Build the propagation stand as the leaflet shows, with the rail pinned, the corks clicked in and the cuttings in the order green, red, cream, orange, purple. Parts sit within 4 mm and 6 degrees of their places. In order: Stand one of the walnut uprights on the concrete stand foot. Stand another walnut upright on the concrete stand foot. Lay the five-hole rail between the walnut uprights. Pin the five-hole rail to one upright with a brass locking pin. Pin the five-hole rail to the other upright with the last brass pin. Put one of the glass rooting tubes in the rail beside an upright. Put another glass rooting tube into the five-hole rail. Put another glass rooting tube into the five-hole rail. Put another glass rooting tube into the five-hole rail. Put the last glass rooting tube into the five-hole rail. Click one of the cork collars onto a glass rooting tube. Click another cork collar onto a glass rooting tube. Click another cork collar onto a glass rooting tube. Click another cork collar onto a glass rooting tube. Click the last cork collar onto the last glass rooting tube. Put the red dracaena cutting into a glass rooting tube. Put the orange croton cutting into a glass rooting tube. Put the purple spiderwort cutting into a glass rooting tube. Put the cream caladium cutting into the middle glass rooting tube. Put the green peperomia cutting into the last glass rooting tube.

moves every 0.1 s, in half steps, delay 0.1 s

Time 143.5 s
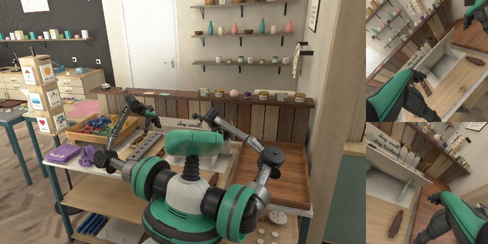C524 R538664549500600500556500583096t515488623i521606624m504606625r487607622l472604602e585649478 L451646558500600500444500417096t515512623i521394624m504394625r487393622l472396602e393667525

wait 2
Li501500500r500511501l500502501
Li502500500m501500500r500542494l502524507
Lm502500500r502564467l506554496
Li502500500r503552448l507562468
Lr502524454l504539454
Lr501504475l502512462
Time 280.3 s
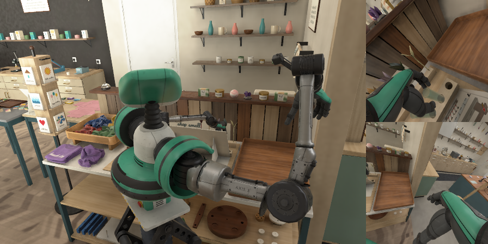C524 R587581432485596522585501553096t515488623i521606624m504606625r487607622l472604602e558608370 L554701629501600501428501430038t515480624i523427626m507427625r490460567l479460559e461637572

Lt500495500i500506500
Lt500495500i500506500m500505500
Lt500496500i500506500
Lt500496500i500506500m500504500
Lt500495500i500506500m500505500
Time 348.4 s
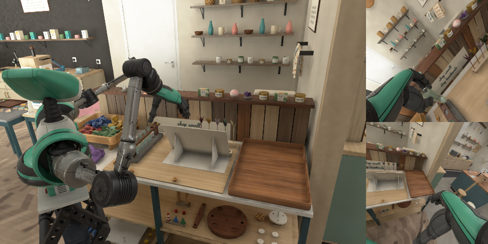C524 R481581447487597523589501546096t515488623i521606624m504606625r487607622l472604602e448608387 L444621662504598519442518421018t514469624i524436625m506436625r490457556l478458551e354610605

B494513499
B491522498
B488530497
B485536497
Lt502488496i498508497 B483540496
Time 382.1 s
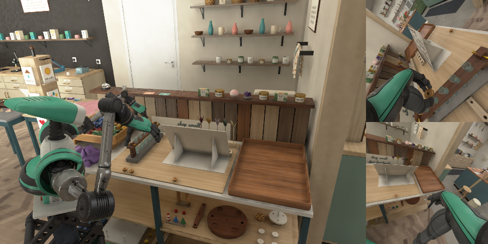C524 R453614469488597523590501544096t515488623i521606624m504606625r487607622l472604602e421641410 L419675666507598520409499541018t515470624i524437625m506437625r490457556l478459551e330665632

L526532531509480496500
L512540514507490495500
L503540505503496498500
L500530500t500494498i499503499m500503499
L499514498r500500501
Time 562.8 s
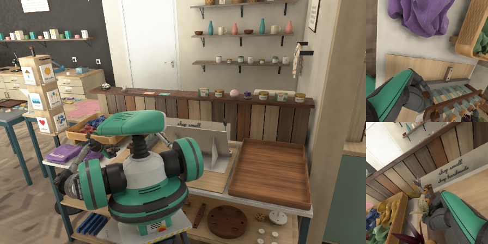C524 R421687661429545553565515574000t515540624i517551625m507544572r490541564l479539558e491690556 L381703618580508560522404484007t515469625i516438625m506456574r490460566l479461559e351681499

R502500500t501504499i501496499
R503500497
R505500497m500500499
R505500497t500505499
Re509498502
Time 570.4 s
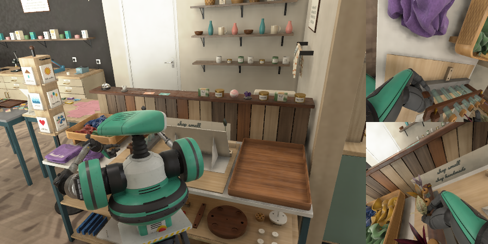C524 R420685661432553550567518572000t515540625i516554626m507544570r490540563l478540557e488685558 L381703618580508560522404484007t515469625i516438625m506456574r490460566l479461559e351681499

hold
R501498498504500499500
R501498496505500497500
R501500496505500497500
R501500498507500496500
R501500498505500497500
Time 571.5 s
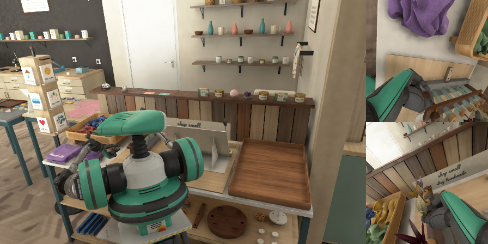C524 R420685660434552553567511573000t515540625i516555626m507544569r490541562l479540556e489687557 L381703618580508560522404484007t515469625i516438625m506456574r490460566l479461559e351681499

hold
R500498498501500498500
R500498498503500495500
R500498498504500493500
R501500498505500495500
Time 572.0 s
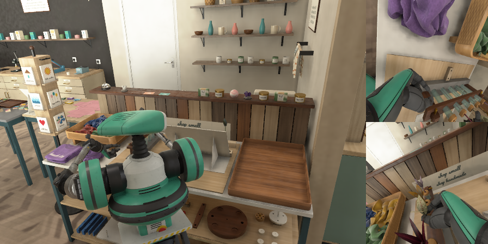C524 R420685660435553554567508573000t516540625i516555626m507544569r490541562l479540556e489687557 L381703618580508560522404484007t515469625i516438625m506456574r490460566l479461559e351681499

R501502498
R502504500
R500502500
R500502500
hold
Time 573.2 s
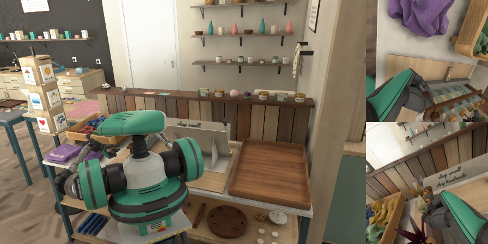C524 R420686660436553555568506573000t516541625i517554626m507544569r490541562l479540556e489688557 L381703618580508560522404484007t515469625i516438625m506456574r490460566l479461559e351681499

R502500500
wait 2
Rt500503499
Rt500501500i500499500
Rt500499500i500501500
Rt500499500i500501500
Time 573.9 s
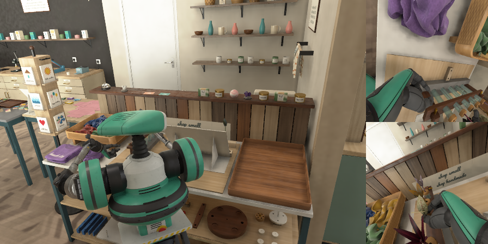C524 R420686660436553555568506573000t516540625i516555626m507544569r490541562l479540556e489688557 L381703618580508560522404484007t515469625i516438625m506456574r490460566l479461559e351681499

Rt500498500i500502500
Rt500498499i499504500
Rt500496499i498512501m500500501r500500501l500500501
Rt500493499i498514499m500500503r500500502l500500502
Rt500495500i499510499m500500504r500499503
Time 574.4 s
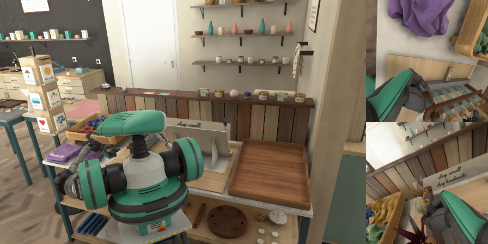C524 R420686660436553555568506573000t515535625i516556627m507544570r490541562l479540556e489688557 L381703618580508560522404484007t515469625i516438625m506456574r490460566l479461559e351681499

Rt500498500i500502498r500500502l500500502
Rr500500502
Ri500498500m500500501r500500502l500499501
hold
Rl500499501
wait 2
R502496500
R504492499
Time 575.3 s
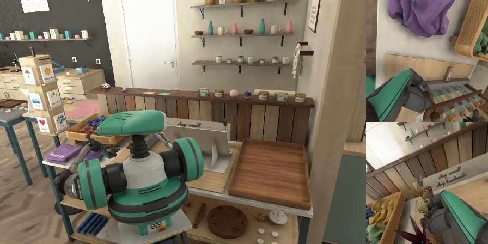C524 R420686660436553555568506573005t515532625i515561625m507544574r490541566l478539559e489688557 L381703618580508560522404484007t515469625i516438625m506456574r490460566l479461559e351681499

R504492499
R504494499500500498500
hold
R502498501
R503500503
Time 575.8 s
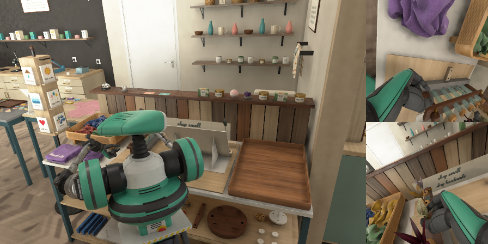C524 R421685660436554555568506573005t515532625i515561625m507544574r490541566l478539559e490687557 L381703618580508560522404484007t515469625i516438625m506456574r490460566l479461559e351681499

R505500503
hold
R502498501
hold
hold
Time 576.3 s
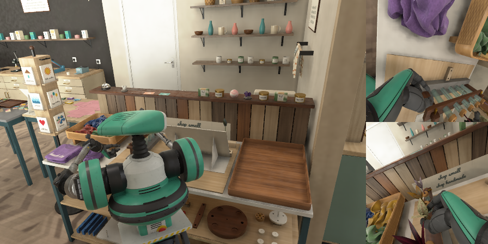C524 R422685661436554555568506573005t515532625i515561625m507544574r490541566l478539559e490687557 L381703618580508560522404484007t515469625i516438625m506456574r490460566l479461559e351681499

hold
R502500500
R502500501
hold
R500500500
hold
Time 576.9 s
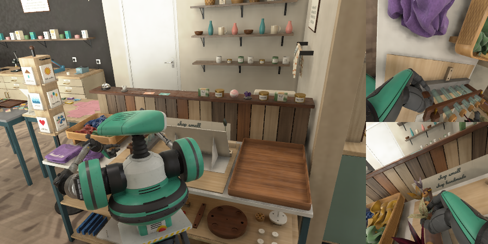C524 R422685661436554555568506573005t515532625i515561625m507544574r490541566l478539559e490687557 L381703618580508560522404484007t515469625i516438625m506456574r490460566l479461559e351681499

hold
hold
R502498501
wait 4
R500500502
hold
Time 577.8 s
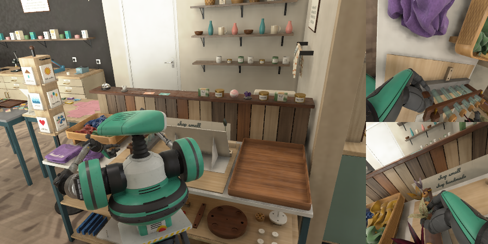C524 R422685661436554555568506573005t515532625i515561625m507544574r490541566l478539559e490687557 L381703618580508560522404484007t515469625i516438625m506456574r490460566l479461559e351681499

R500498500
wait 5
R502500500
hold
hold
hold
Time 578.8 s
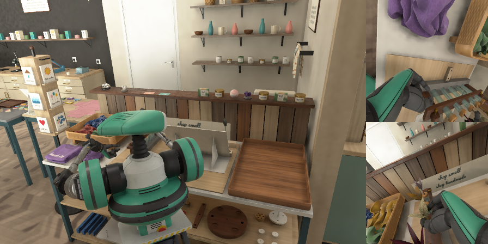C524 R422685662436554555568506573005t515532625i515561625m507544574r490541566l478539559e490687557 L381703618580508560522404484007t515469625i516438625m506456574r490460566l479461559e351681499

hold
R500500502
hold
hold
R500498500
hold
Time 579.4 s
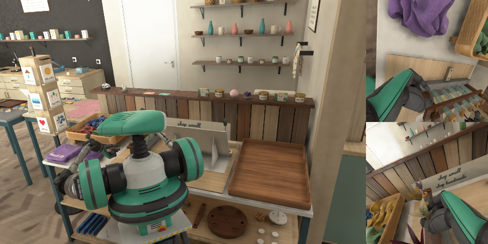C524 R422685662436554555568506573005t515532625i515561625m507544574r490541566l478539559e490687557 L381703618580508560522404484007t515469625i516438625m506456574r490460566l479461559e351681499

hold
hold
R499500494
R497500488
R504498484e516506498
R514494480
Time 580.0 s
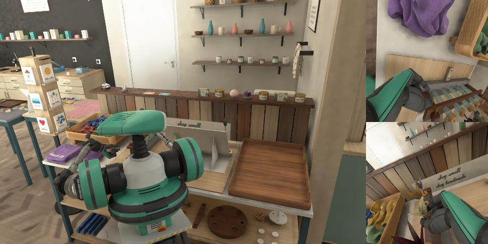C524 R422685660436554555568506574005t515532625i515561625m507544574r490541566l478539559e490687557 L381703618580508560522404484007t515469625i516438625m506456574r490460566l479461559e351681499

R521488478
R527482477
R531468482497500495500
R536458487493500489500
R549446490492502483500
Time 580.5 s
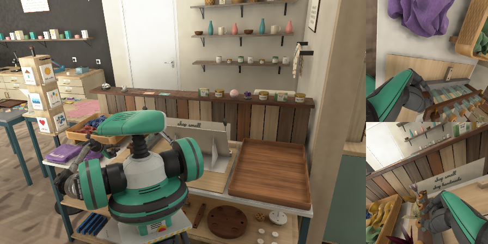C524 R429680655438556554568505573005t515532625i515561625m507544574r490541566l478539559e497689557 L381703618580508560522404484007t515469625i516438625m506456574r490460566l479461559e351681499

R566440490491502480500
R579440485491502480500e541466515
R587444479489502480500
R594452473489500482500
R595460468492500483500
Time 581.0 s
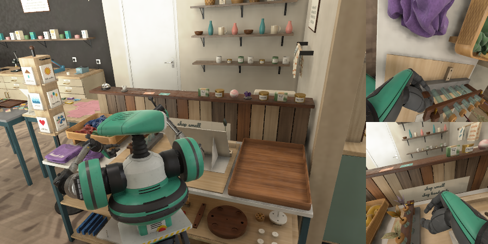C524 R453664650451572549569498572005t515532625i515561625m507544574r490541566l478539559e509681560 L381703618580508560522404484007t515469625i516438625m506456574r490460566l479461559e351681499

R593470467492502485500
R592476463493502487500
R591478461493500489500
R593482461496500491500e571494478
R597486460497500495500
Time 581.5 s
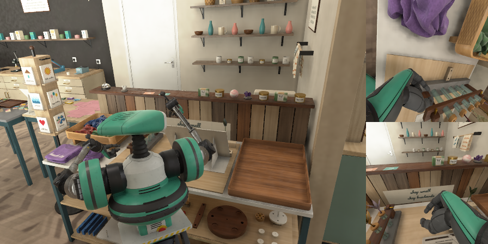C524 R476658642459579546570494572005t515532625i515561625m507544574r490541566l478539559e521680558 L381703618580508560522404484007t515469625i516438625m506456574r490460566l479461559e351681499

R599492457497500495500
R599496457497500497500
R599500459
R602504461499498502500
R604506462
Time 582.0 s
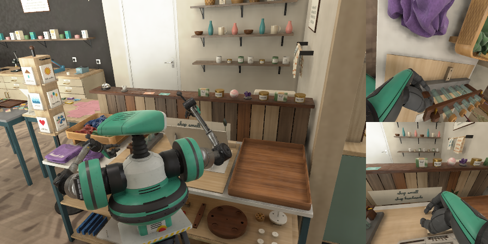C524 R506657630461580545569494572005t515532625i515561625m507544574r490541566l478539559e546682544 L381703618580508560522404484007t515469625i516438625m506456574r490460566l479461559e351681499

R603510467501500504500
R601516473501500506500
R602524479502498510500
R605528484505498511500
R603536493505498513500
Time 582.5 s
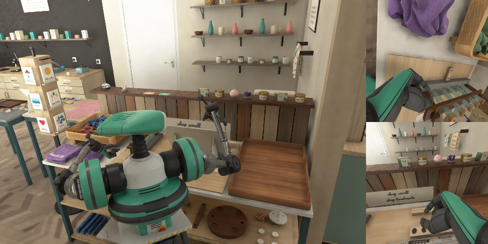C524 R534662623454576546568496573005t515532625i515561625m507544574r490541566l478539559e551693530 L381703618580508560522404484007t515469625i516438625m506456574r490460566l479461559e351681499

R601542500506500515500
R597546511509500518500
R594550522509498520500
R587554536509498520500
R578556549509498520500
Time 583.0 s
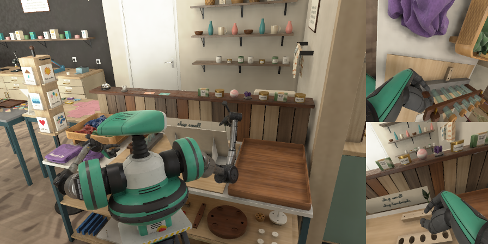C524 R560674628440563550566503575005t515532625i515561625m507544574r490541566l478539559e547699526 L381703618580508560522404484007t515469625i516438625m506456574r490460566l479461559e351681499

R569554561512498522500
R560552568512498522500
R546548569509500518500
R530540565508500515500
R513528552507500511500
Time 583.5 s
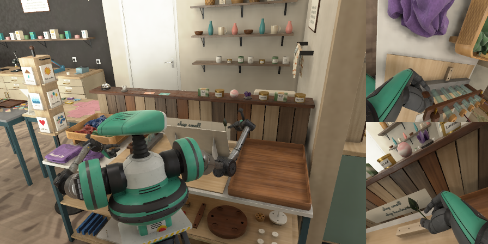C524 R573686644429547552563509577005t515532625i515561625m507544574r490541566l478539559e546693534 L381703618580509560522404484007t515469625i516438625m506456574r490460566l479461559e351681499

R501520537503502505500
R497510519
R498502507
hold
hold
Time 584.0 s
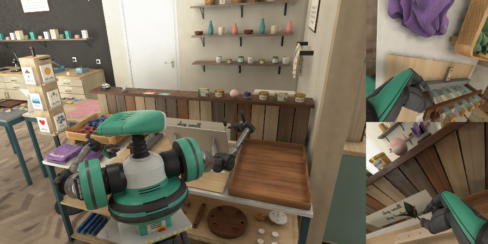C524 R574690651427543553563510577005t515532625i515561625m507544574r490541566l478539559e545688540 L381703618580509560522404484007t515469625i516438625m506456574r490460566l479461559e351681499

hold
hold
R499498502
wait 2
R500500500
hold
R498500500t500498500i500503500
R488504509t500497500
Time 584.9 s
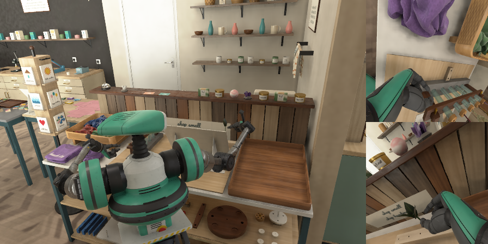C524 R573690652428543554563510577006t515532625i515562625m507544574r490541566l478539559e545688540 L381703618580509560522404484007t515469625i516438625m506456574r490460566l479461559e351681499

R478510518
R474510519
R477506516500500502500
R481504515
R482504513
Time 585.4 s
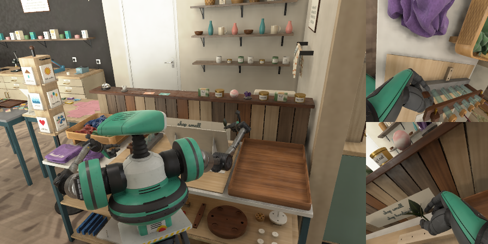C524 R567692656427543554563510577010t515529625i515564625m507544574r490541566l478539559e542689542 L381703618580509560522404484007t515469625i516438625m506456574r490460566l479461559e351681499

R489502507
R497500503
hold
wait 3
R501500498t500507500i500495500
R503500497
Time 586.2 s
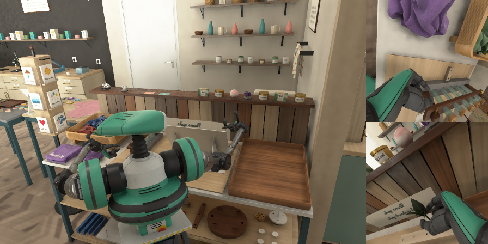C524 R566693657427543554563510577010t515529625i515564625m507544574r490541566l478539559e541689542 L381703618580509560522404484007t515469625i516438625m506456574r490460566l479461559e351681499

Ri500495500
Rt500506500i501495500
Rt500504500i501495500
Rt500500499i501495500
R500500500t500499499i500495500
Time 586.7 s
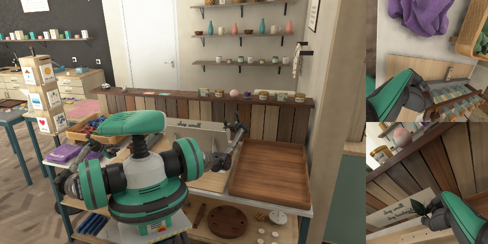C524 R566693657427543554563510577000t515537625i516556626m507544574r490541566l478539559e542689542 L381703618580508560522404484007t515469625i516438625m506456574r490460566l479461559e351681499

Rt501504499i500498500
Rt500507499i500498498m500500498r500500498l500500499
Ri501497498m500500497r500500497l501501498
Rt500506499
Rm500500497r500500497l500501498
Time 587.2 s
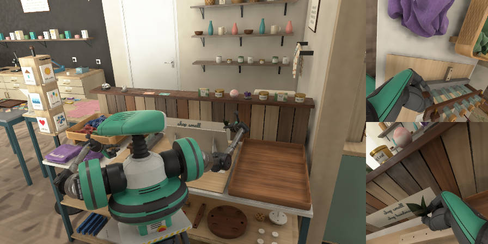C524 R566693657427543554563510577000t515539624i517552625m507544572r490541565l479539558e542689542 L381703618580508560522404484007t515469625i516438625m506456574r490460566l479461559e351681499

Rl500500498
hold
R502500500t501503499i500499500
R503500497t500499499i499503500m500500502r499500502l500500502
Rt500494500i499507500m499500504l500499503
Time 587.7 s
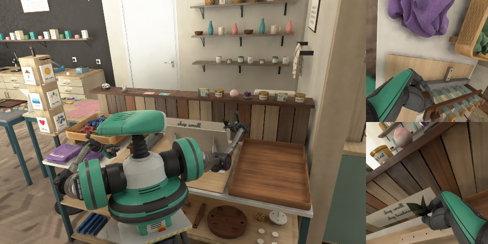C524 R566693657427543554563510577000t515540624i517553625m507544570r490540562l479540556e542689542 L381703618580508560522404484007t515469625i516438625m506456574r490460566l479461559e351681499

Rt500493500i499507500m499500505r500500504
Rt500493500m500500502r500500502l500500502
Rt500497500m500500501r500500502
hold
R503500497
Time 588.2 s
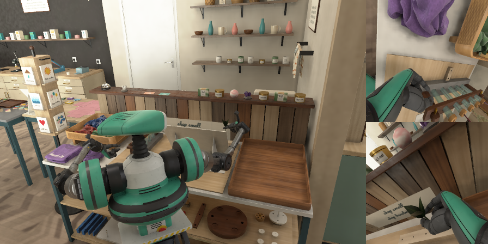C524 R567693657427543554563510577005t515532624i516560625m506544574r490540566l478539560e542689542 L381703618580508560522404484007t515469625i516438625m506456574r490460566l479461559e351681499

hold
R503500497
hold
hold
hold
R497498503
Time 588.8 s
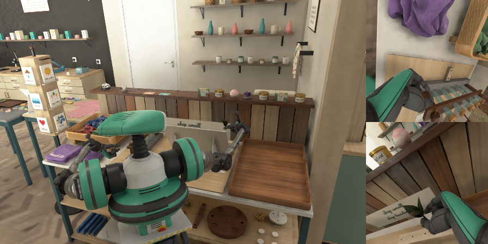C524 R567693656427543554563510577004t515533624i516560625m506544574r490540566l478539560e542689542 L381703618580508560522404484007t515469625i516438625m506456574r490460566l479461559e351681499

R495498505
R497498503
hold
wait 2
R500500498
R499500496
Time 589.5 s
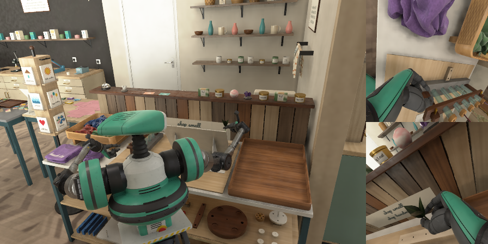C524 R567693657427543554563510577004t515533624i516560625m506544574r490540566l478539560e542689542 L381703618580509560522404484007t515469625i516438625m506456574r490460566l479461559e351681499

hold
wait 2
Rt500505500i500496500
R501498498
Rt500505500i500496500
Rt500504500i501496500
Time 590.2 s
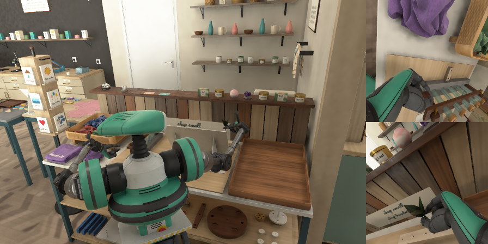C524 R566693656427543554563510577000t515536624i516558625m506544574r490540566l478539560e542690542 L381703618580509560522404484007t515469625i516438625m506456574r490460566l479461559e351681499

Rt500504500i501496500
Rt500504500i501496500
Rt500502499i500498499
Rt500504498i500497498m500500498r500500498l501500499
Rm500500497r500500497l501500498
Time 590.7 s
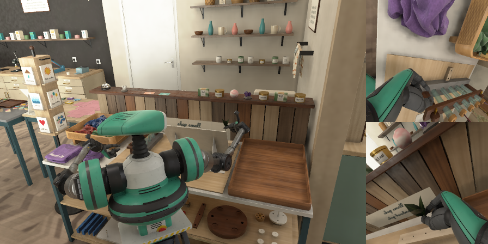C524 R567693656427543554563510577000t515538625i517554626m506544574r490540566l478539560e542690542 L381703618580508560522404484007t515469625i516438625m506456574r490460566l479461559e351681499

Rt501505499i501495499m500500497l501500497
Rm500500497r500500497
hold
hold
hold
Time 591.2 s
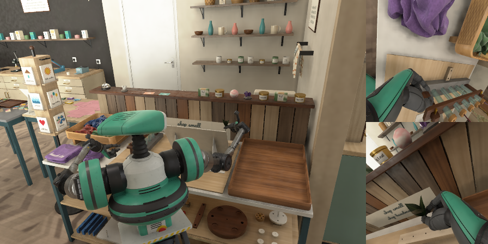C524 R567693656427543554563510577000t515539625i517554626m506544570r490540562l479539556e542690542 L381703618580508560522404484007t515469625i516438625m506456574r490460566l479461559e351681499

R500482500
R500466500
R501458498
R500458498
R500458500
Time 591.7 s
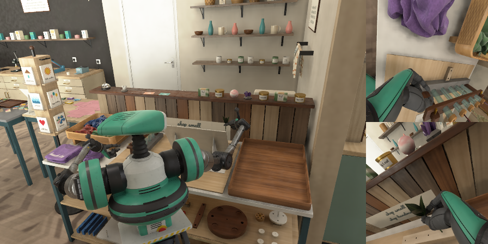C524 R567685656427543554563510577000t515539625i517554626m506544570r490540562l479539556e543687543 L381703618580508560522404484007t515469625i516438625m506456574r490460566l479461559e351681499

R500462502
R500476500
hold
hold
hold
R500480492500494500500
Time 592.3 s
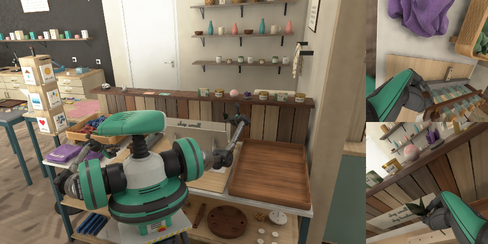C524 R567680656427543554563510577000t515539625i517554626m506544570r490540562l479539556e544685543 L381703618580508560522404484007t515469625i516438625m506456574r490460566l479461559e351681499

R498460484500488502500
R494442468502482501500
R489434453502478501500
R482426443501478504500
R470424437501476504500
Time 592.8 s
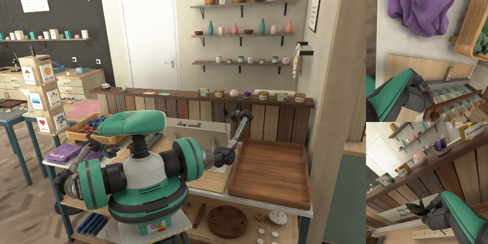C524 R565666648420541543551510585000t515539625i517554626m506544570r490540562l479539556e547681543 L381703618580508560522404484007t515469625i516438625m506456574r490460566l479461559e351681499

R460422436502478501500
R452424440502480501500
R441432442501480504500
R431438445501482504500
R422442451500486502500
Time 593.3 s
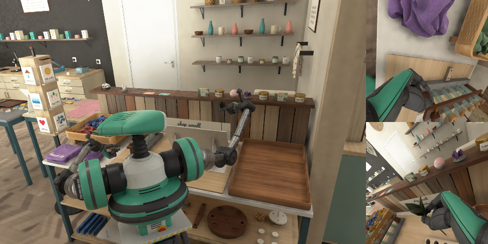C524 R554648632413539530536509593000t515539625i517554626m506544570r490540562l479539556e548681542 L381703618580508560522404484007t515469625i516438625m506456574r490460566l479461559e351681499

R418444458500488502500
R414446461500490502500
R410450462501490504500
R407454465
R404458470500496502500
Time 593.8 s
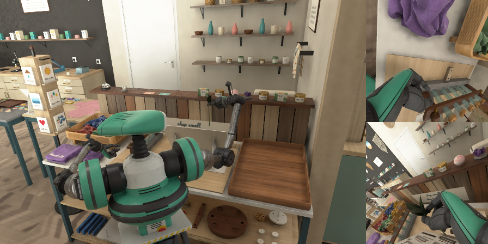C524 R529632619410537521527509596000t515539625i517554626m506544570r490540562l479539556e544684544 L381703618580509560522404484007t515469625i516438625m506456574r490460566l479461559e351681499

R400460477
R399464482
R397466484502500501500
R396468486502502501500
R394470487500504500500
